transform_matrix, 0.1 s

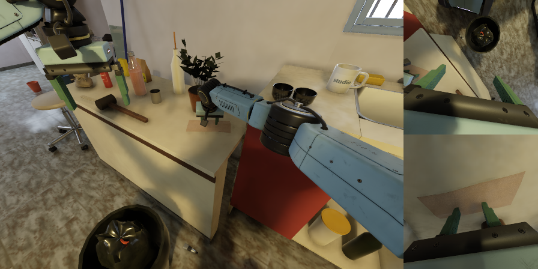R 701 -174 784, 41 -11 -91, 26 97 -1, 50. L 492 152 1032, 0 0 -100, 0 100 0, 110. Camera 105 -17 1220, 75 -15 -64, -20 -98 0
right matrix: -0.877 0.257 0.406 0.701 0.230 0.966 -0.114 -0.174 -0.422 -0.006 -0.907 0.784; gripper: 0.050
left matrix: -1.000 0.000 0.001 0.492 0.000 1.000 0.001 0.152 -0.001 0.001 -1.000 1.032; gripper: 0.110

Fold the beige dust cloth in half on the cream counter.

right matrix: -0.877 0.257 0.407 0.701 0.230 0.966 -0.114 -0.172 -0.422 -0.006 -0.907 0.780
